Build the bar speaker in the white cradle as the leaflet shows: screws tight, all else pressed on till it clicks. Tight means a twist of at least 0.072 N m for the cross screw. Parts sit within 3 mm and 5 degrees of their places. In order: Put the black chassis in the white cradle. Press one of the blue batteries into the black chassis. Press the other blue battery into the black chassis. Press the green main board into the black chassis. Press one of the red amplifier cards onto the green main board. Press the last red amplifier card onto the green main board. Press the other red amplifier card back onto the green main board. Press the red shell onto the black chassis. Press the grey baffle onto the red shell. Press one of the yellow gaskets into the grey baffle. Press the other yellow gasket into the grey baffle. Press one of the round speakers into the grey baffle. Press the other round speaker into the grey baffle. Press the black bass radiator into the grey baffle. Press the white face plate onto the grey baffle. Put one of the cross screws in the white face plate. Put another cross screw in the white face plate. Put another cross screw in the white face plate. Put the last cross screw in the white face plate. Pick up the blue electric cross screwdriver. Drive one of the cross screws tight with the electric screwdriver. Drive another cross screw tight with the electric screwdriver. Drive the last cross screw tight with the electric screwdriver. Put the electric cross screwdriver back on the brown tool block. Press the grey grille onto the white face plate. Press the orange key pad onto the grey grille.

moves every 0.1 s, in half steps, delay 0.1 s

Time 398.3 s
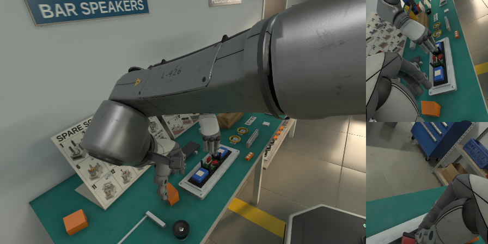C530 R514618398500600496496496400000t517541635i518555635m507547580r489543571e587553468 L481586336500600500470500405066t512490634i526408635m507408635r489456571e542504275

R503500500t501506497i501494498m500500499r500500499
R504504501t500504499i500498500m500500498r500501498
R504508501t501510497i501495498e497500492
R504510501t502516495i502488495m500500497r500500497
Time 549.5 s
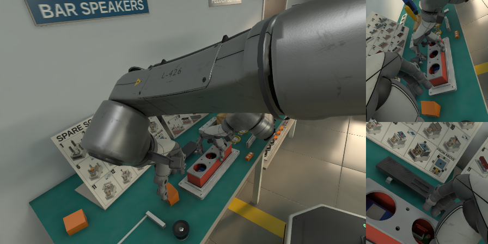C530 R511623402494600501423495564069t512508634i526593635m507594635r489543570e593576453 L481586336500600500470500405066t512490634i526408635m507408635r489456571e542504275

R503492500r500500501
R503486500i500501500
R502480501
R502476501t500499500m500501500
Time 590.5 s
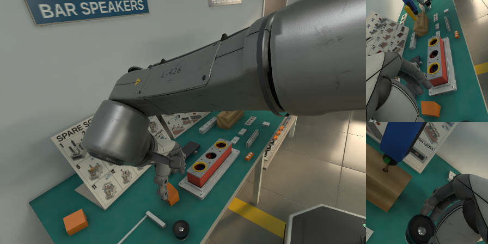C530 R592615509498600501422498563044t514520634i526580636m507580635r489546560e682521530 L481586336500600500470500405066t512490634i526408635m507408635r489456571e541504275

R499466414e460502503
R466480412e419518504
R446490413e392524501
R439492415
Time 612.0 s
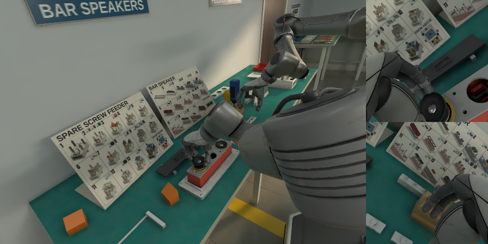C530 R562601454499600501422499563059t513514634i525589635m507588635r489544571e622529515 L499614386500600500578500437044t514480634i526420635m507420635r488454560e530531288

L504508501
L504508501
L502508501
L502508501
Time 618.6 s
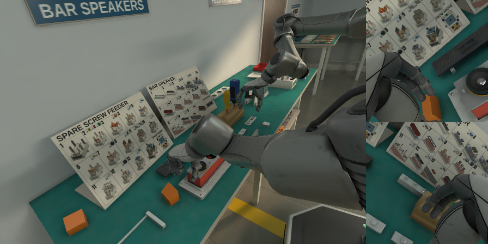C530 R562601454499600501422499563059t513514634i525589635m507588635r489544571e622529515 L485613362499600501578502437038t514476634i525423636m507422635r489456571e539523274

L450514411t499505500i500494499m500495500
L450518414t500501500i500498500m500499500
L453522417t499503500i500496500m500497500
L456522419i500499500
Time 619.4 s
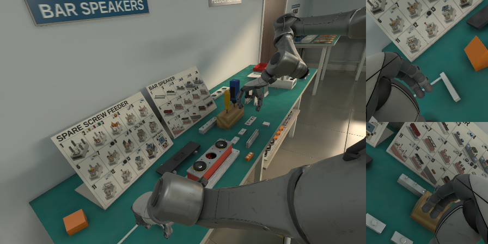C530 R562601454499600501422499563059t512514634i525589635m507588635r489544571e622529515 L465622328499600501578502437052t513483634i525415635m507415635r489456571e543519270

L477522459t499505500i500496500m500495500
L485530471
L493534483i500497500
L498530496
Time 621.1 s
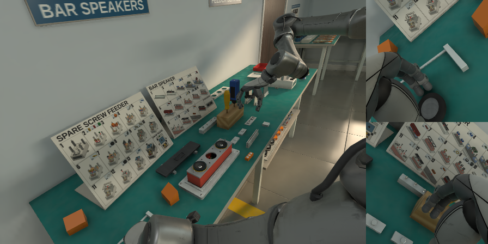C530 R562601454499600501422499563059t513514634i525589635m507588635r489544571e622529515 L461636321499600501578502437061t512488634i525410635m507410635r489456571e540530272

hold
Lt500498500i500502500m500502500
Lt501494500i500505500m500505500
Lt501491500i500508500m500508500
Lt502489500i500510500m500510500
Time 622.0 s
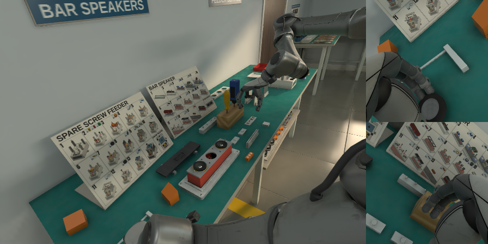C530 R562601454499600501422499563059t513514634i525589635m507588635r489544571e622529515 L461636321499600501578502437046t513481634i526419636m507419635r489456571e540530272

Lt501492499i499503499m499503499
Lt501494499i499504500m500504499r500500497
Lr500500497
Lr500500497
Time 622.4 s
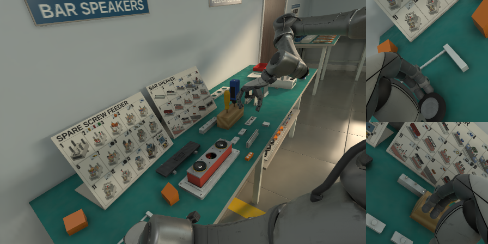C530 R562601454499600501422499563059t513514634i525589635m507588635r489544571e622529515 L461636321499600501578502437044t514480634i525419635m507419635r489456567e540530272

Lr500499497
hold
hold
L504484501
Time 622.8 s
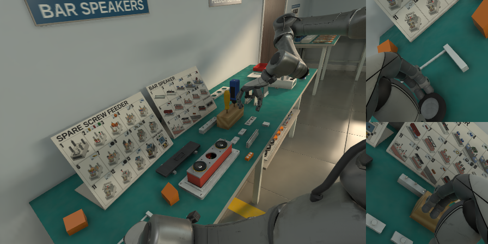C530 R562601454499600501422499563059t512514634i525589635m507588635r489544571e622529515 L461636321499600501578502437044t514480634i525419636m507419635r489455564e540530272

L504468501
L506452505
L512442513
L526442534
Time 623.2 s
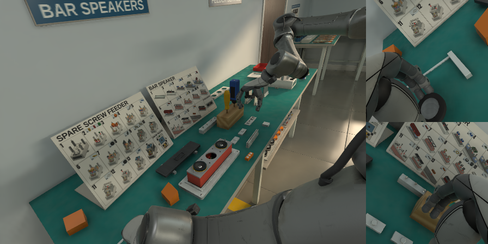C530 R562601454499600501422499563059t512514634i525589635m507588635r489544571e622529515 L462627323498600501578502437044t514480634i525419636m507419635r489455564e541522271

L540448554
L548452569
L552452575e502484501
L553454579
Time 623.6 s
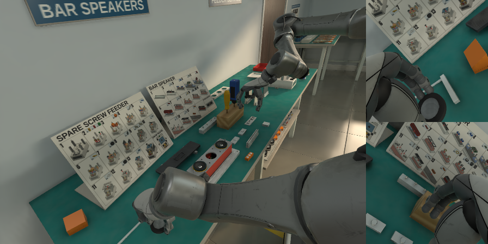C530 R562601454499600501422499563059t512514634i525589635m507588635r489544571e622529515 L472615338498600501578502437044t514480634i525419636m507419635r489455564e544518268

L554462582
L557476584
L558488585
L558494585
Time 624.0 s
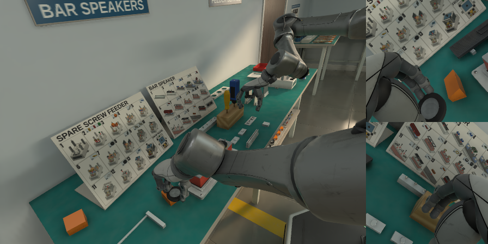C530 R562601454499600501422499563059t512514634i525589635m507588635r489544571e622529515 L482611354498600501578502437044t514480634i525419636m507419635r489455564e542519270

L558498588
L558500588e466524545
L558500585
L555496583
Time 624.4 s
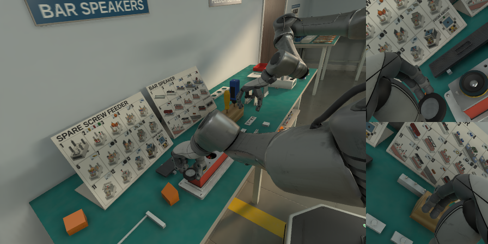C530 R562601454499600501422499563059t512514634i525589635m507588635r489544571e622529515 L494611373498600501578502437044t514480634i525419636m507419635r489455564e536525278

L553496579
L552496575
L547498568
L542498561e474518557
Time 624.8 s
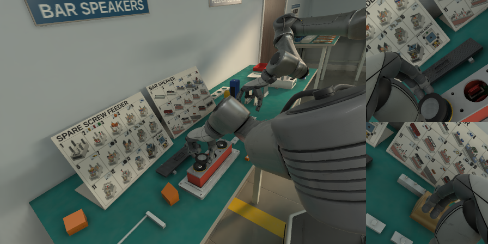C530 R562601454499600501422499563059t512514634i525589635m507588635r489544571e622529515 L505611391499600501578502437044t514480634i525419636m507419635r489455564e530531289

L539498556
L534502549
L528508538
L519516524
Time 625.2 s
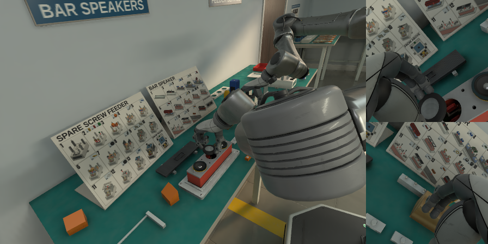C530 R562601454499600501422499563059t513514634i525589635m507588635r489544571e622529515 L511612400499600501578502437044t514480634i525419636m507419635r489455564e526535298

L509524511
L504524501
L503516500
L503508500
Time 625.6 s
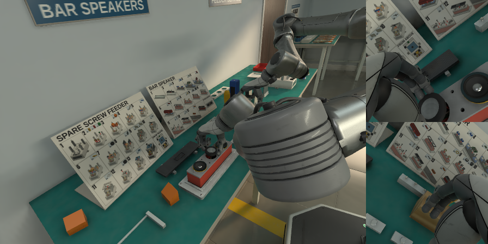C530 R562601454499600501422499563059t512514634i525589635m507588635r489544571e622529515 L512617401499600501578502437044t514480634i525419636m507419635r489455564e526539300

L503502500
hold
hold
L500498500
L500500500501500498500
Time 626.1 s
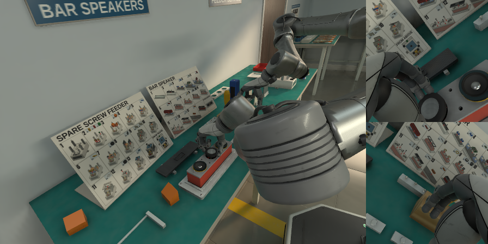C530 R562601454499600501422499563059t512514634i525589635m507588635r489544571e622529515 L512617401499600501578502437044t514480634i525419636m507419635r489455564e526539300

L502502501503500497500
L500502500504500498500
L500500500
L500500500503500500500
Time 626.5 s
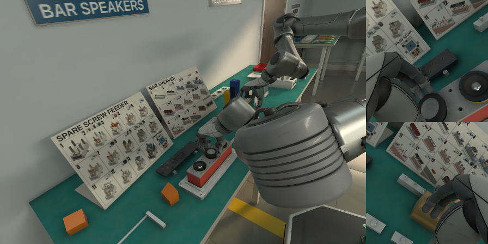C530 R562601454499600501422499563059t513514634i525589635m507588635r489544571e622529515 L512618401500600503578502437044t514480634i525419636m507419635r489455564e526540299

hold
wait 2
L502500501
L503504500
L503504500
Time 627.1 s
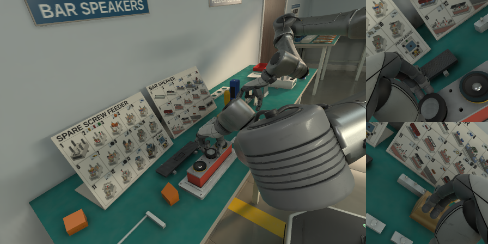C530 R562601454499600501422499563059t512514634i525589635m507588635r489544571e622529515 L511618402500600504578502437044t514480634i525419636m507419635r489455564e527541299

L503502500
L503502500
L503502500
L502500501
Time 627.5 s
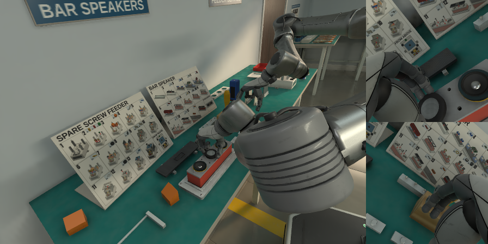C530 R562601454499600501422499563059t512514634i525589635m507588635r489544571e622529515 L512620402500600504578502437044t514480634i525419636m507419635r489455564e527542299

hold
hold
hold
L501498498
L503498497t500495500i500502500m500502500
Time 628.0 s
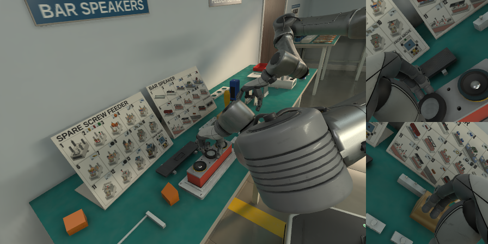C530 R562601454499600501422499563059t512514634i525589635m507588635r489544571e622529515 L512620402500600504578502437044t514480634i525419636m507419635r489455564e527542299

Lt500498500i500501500m500501500
Lt500501500i500499500m500499500
hold
L502498501498500499500t500501500i500499500m500499500
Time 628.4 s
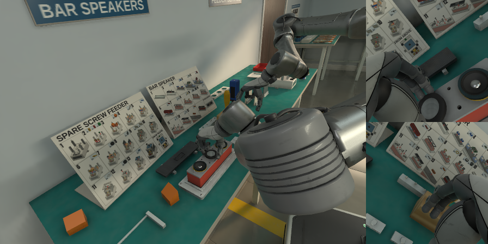C530 R562601454499600501422499563059t512514634i525589635m507588635r489544571e622529515 L512620401500600504578502437046t513481634i526418636m507418635r489455564e527542299

Lt500501500i500499500m500499500
Lt500503500i500497500m500497500
Li500497500
Li500497500r500500501
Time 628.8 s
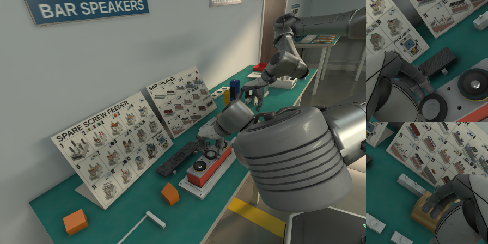C530 R562601454499600501422499563059t512514634i525589635m507588635r489544571e622529515 L512620402501600503578501437051t513483634i526416636m507416635r489455564e527541299

Lm500499500r500501504
Lr500501505
Lr500501505
hold
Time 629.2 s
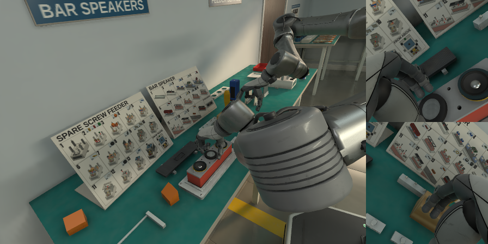C530 R562601454499600501422499563059t513514634i525589635m507588635r489544571e622529515 L512620401501600503578501437053t513484634i526414636m507415635r489457569e527541299

Lr500500502
hold
hold
L502486501499500504500e495488509
L502476501498500506500t500498500i500502500m500502500
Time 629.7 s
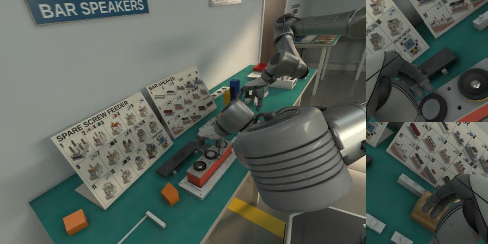C530 R562601454499600501422499563059t512514634i525589635m507588635r489544571e622529515 L511619402500600503578502437053t513484634i526414636m507415635r489457571e526540299

L502482501t501495500i500505500m500504500
Lt501490499i500505499m500504499r500500499
Lt500499500i500501500m500501500r500500501
Lt500499500i500503500m500503500r500500501
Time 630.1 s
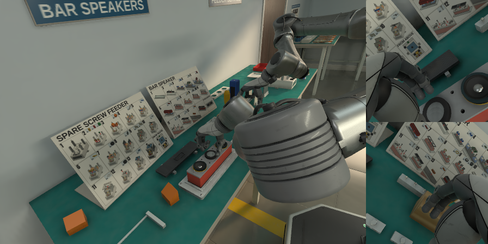C530 R562601454499600501422499563059t513514634i525589635m507588635r489544571e622529515 L511617402498600502578503437044t514479634i526418635m507418635r489457571e526539300

Lt500498500i500504500m500504500
Li500505500m500504500
Lt501496500i500504500m500503500
Lt500492499i499504499m500503499r500500498
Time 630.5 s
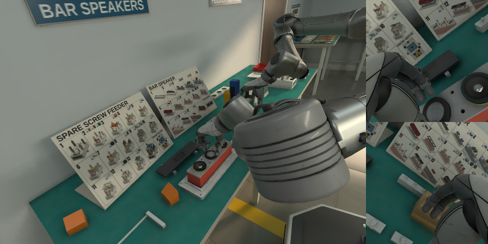C530 R562601454499600501422499563059t512514634i525589635m507588635r489544571e622529515 L511617402498600502578503437036t514476634i526424635m507423635r489457572e526539300

Lt500501500i500501500m500500501r500500499
Lt500499500i500501500m500502500
Lt500501501m500501501r500500501
Lt501490498i500504499m500504498r500500499
Lt500501500i500501500m500501500r500500501
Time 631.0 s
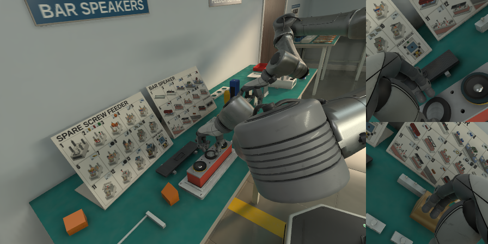C530 R562601454499600501422499563059t512514634i525589635m507588635r489544571e622529515 L511617402498600502578503437029t515471634i525427635m507426635r489457571e526539300

L503500500t500501500i500499500
L503502500t500491498i499504499m500505499r500500499
L503504500t500501501i500500501m500500501r500500499
L503504500t500499500i500500501m500501500
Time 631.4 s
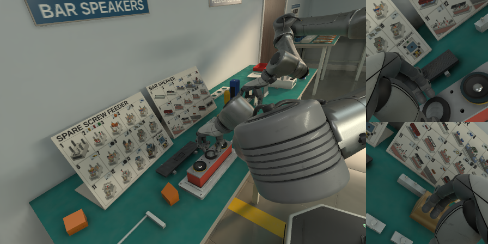C530 R562601454499600501422499563059t512514634i525589635m507588635r489544571e622529515 L511617402498600502578503437021t516466633i525429634m507429634r489457571e526539300

L501504498t500492498i500505499m500505499r500500498
L500504500t500502501i500501500m499500500r500500501
L500504500t499504501m500498501
L503506500t499508502
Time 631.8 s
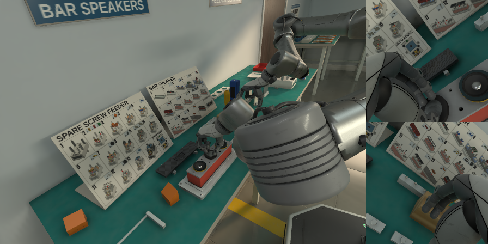C530 R563601454499600501422499563059t513514634i525589635m507588635r489544571e622529515 L511618402498600502578503437019t516465633i525430635m507430635r489457570e526540300

L503508500t499508502
Lt498509502
hold
Lt498510502
Lt498510502
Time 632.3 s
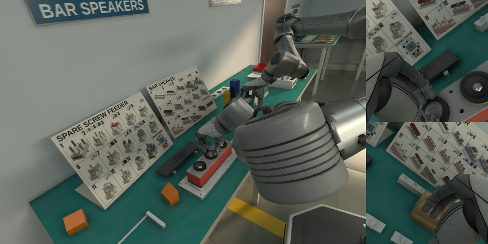C530 R563601454499600501422499563059t512514634i525589635m507588635r489544571e622529515 L511618402498600502578503437023t516468634i525429636m507428635r489457571e526540300

Lt498511502
Lt498511502
R502498501 L504508495t498513502i500498500m500499500
R509500511 L504496495t498513502
R517502523t500499500m500501500 L504482495t498514501
R526502537 L501460496499500502500t498510500i500498500m500498500
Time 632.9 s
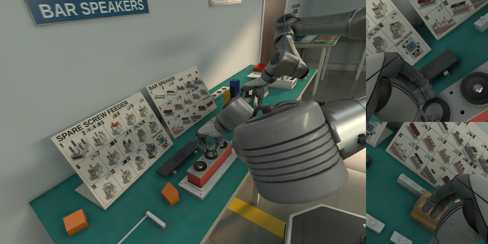C530 R563602456499600501422499563059t512513634i525589635m507588635r489544571e625529517 L511617402499600502578502437034t514477635i525427636m507427635r489457571e526539300

R536504550t500499500i500501500m500501500e560492531 L499442492t501496499i500499500m500499500
R545506564e575488536 L491440476500512500500t501495499i500497500m500497500
R550506573t500499500m500501500e592488538 L482446457500524500500t501495499
R555508580e604484536 L473452439500532500500t500500499i500496500m500496500
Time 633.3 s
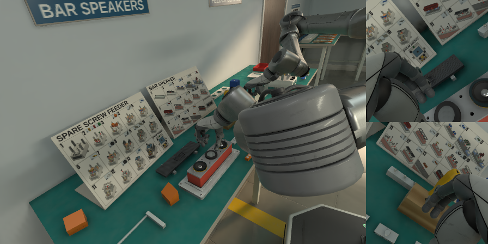C530 R571603468499600501422499563061t512513634i526589635m507589635r489544571e641527524 L509606398498600502574502432036t514477634i525424636m507424636r489457571e528528292

R557508584t500499500i500501500m500501500e611482528 L470460428498536499500t500500499i500498500m500498500
R558508585e613480522 L468460424498538499500t500503500i500496500m500496500
R558508585t500499500i500501500m500501500e613482514 L467460423498540499500t500502501i500498500m500498500
R559510584e608478507 L467460423500540500500t499504501i500496500m500496500
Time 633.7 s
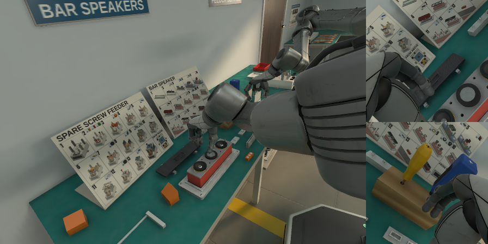C530 R583605486499600501422499563062t512512634i526590635m507590635r489544571e665522530 L503598383499600501553501415041t514478634i525420636m507420636r489457571e537513279

R558510583t500499500i500501500m500501500e601474501 L467462423500538500500t500501500i500499500m500499500
R549502583t500499500e590470494 L465460424497536500500t499504500i500496500m500496500e527442484
R541500584e577472491 L465462427497534500500t500500499i501500500m500500499e523472483
R527494588t500499500i500501500m500501500e562472487 L470462428498536499500t500503500i500497500m500497500
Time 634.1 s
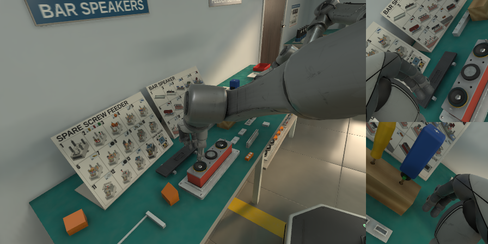C530 R594606504499600500422499563064t512511634i526591635m507591635r489544571e686516529 L495590366498600501527501404048t513481634i525417636m507417636r489457571e544502273

R512488596502502501500e543472490 L470460428497538497500t500501500i500499500m500499500
R496482598502504501500t500498500i500502500m500502500 L470460425497540497500t499504500i500496500m500496500
R487478597t500499500i500501500m500501500 L468462424497540497500t500501500i500499500m500499500
R479474596500504500500t500498500i500501500m500501500 L468462427497538497500t499503500i500497500m500497500
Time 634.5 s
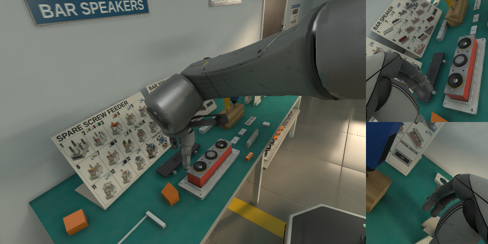C530 R595604525499600501423499564067t512510634i526592635m507593635r489544571e692511527 L489582350498600501499501400053t513484634i526415636m507414635r489457571e547502270

R477470596t500499500m500501500 L470464431498536499500t500501500i500499500m500499500
R476472594502504501500t500499500i500501500 L475468441500532497500t499504500i500496500m500496500
R479474588t500499500 L480472450497528497500t500501500i500499500m500499500
R481478576i500501500m500501500 L486478461497522497500t499503500i500497500m500497500
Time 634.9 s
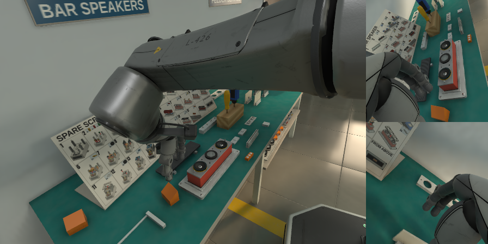C530 R589598546499600500424499565069t512509634i526593635m507593635r489544571e690509527 L482575337499600501474501403058t513486634i526412636m507412635r489457571e545503271

R483482562502502501500t500499500i500501500 L491484471498516499500t499503500i500497500m500497500
R488484548e475494502 L495492482
R494488534 Le491498511
R497492519503502500500 L501498498
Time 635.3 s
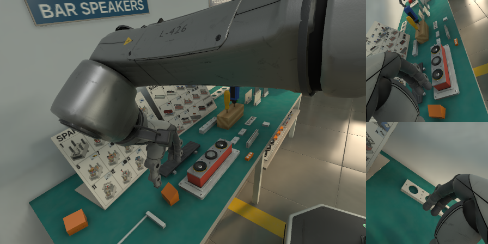C530 R586595559498600500425499566070t512508634i526594635m507594635r489544571e686507527 L480572331499600501465501406064t512489634i526409636m507409635r489457571e544503272

R500496506
hold
hold
hold
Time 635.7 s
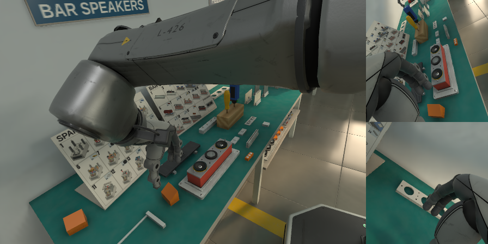C530 R585594560499600501425498567070t512508634i526594635m507594635r489544571e685507527 L480572331500600500465500406064t512489634i526409636m507409635r489457571e544502272

hold
R503500497 L501500498
hold
hold
L501498498
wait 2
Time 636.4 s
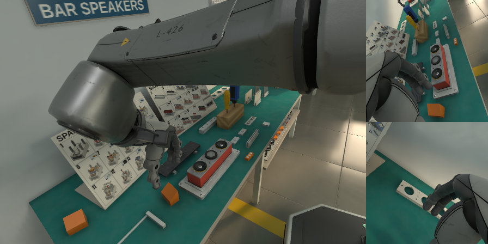C530 R585595560499600501425498567070t512508634i526594635m507594635r489544571e686507527 L480572331500600500466500406064t512489634i526409636m507409635r489457571e544503272

B504494504
B511483511
B518473517
B518472517
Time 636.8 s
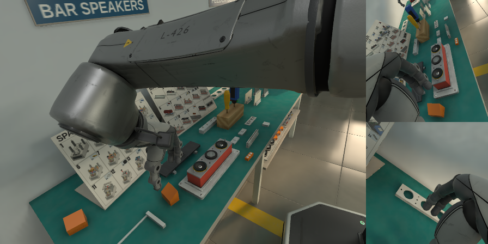C530 R579594564498600502423498564070t512508634i526594635m507594635r489544571e680507536 L481573332500600501468501405065t512489634i526409636m507409635r489457571e546503277

B513481511
hold
R503484484502500501500
R502486483
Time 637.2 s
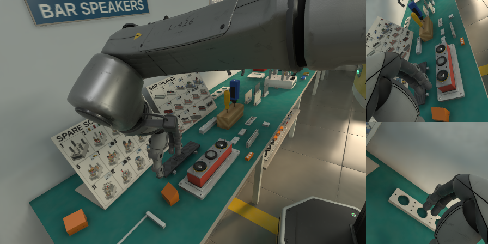C530 R575595570498600501422498563070t512508634i526594635m507594635r489544571e677507542 L481572336500600500470500405065t512489634i526409636m507409635r489457571e548502280

hold
hold
hold
hold
